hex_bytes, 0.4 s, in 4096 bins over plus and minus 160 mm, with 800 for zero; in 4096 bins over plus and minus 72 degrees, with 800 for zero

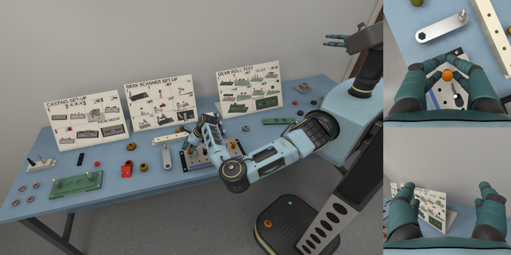R 713 472 1157, -75 7 66, 65 28 71, 112, tips 19 -66 131, 19 66 131, -19 66 131, -19 -66 131. L -94 797 724, -50 86 11, 22 0 98, 0, tips 19 5 131, 19 -8 131, -19 -17 131, -19 18 131. Base. Camera 1740, -6 67 74, 100 9 0

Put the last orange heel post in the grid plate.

8008008008008008000008008008008008008008008008008008008007FF7FD8057FE7F27FEFFF800800800800800800800800800800800800800800800
